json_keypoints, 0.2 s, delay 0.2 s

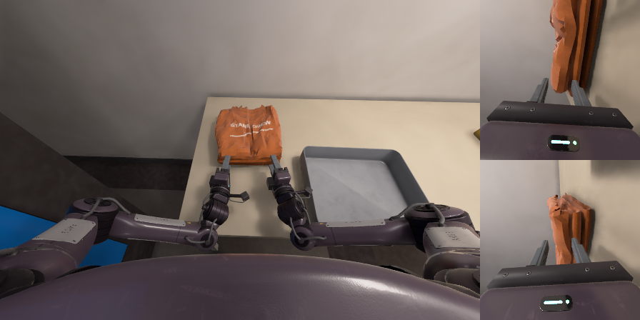R 505 -130 90, 98 14 -14, -14 -2 -99, 46. L 504 49 87, 98 -13 -14, -14 2 -99, 46. Base. Head 0 55. Camera 127 -1 654, 57 0 -82, 0 -100 0
{"right": {"points": [387.4, -147.2, 106.6, 509.5, -129.3, 122.2, 500.3, -130.7, 56.9]}, "left": {"points": [386.6, 64.6, 103.3, 500.0, 49.6, 54.1, 508.9, 48.2, 119.6]}, "base": [0.0, 0.0, 0.000], "head": [0.000, 0.961]}

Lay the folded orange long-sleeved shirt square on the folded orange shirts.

{"right": {"points": [388.2, -147.4, 110.0, 510.5, -129.2, 124.6, 500.8, -131.7, 59.4]}, "left": {"points": [387.9, 64.3, 107.4, 500.5, 50.0, 56.4, 510.4, 47.8, 121.7]}, "base": [0.0, 0.1, 0.000]}
